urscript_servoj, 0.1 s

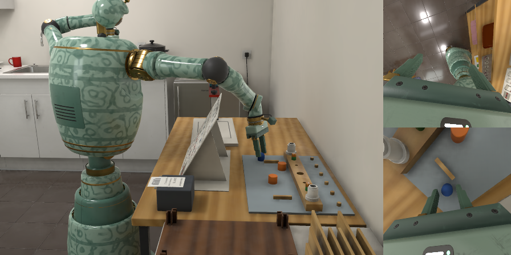R joints 61 96 -87 95 94 -67 -64, 306 -630 43, 0 -21 -98, -100 0 0, 41. L joints 146 60 -116 115 158 -119 91, 394 295 369, 0 0 -100, 0 -100 0, 110. Torso joints 325. Base. Camera -1115 -1269 609, 79 55 -28, 56 -83 -2
servoj([1.0564, 1.6674, -1.5134, 1.6595, 1.6489, -1.1709, -1.1185]) # right
rq_move(160) # right
servoj([2.5513, 1.0524, -2.0197, 2.0013, 2.7644, -2.0788, 1.5905]) # left
rq_move(0) # left
set_torso([0.325])
set_base([0.000, 0.000, 0.0000])

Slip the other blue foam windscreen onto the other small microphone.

servoj([1.0364, 1.6433, -1.5320, 1.6365, 1.6213, -1.1242, -1.1195]) # right
set_base([0.000, 0.000, -0.0001])
